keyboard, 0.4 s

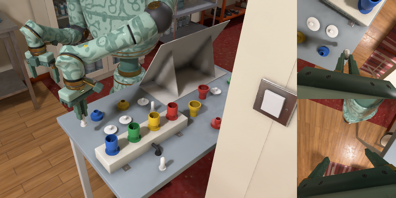R -453 592 960, 0 100 0, 94 0 -35, 110. L -233 569 679, 0 100 -1, -58 -1 -82, 13. Base. Camera 675, 0 60 80, 100 1 0

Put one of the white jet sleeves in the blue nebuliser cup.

L> d52 r44 s49 q16 x7
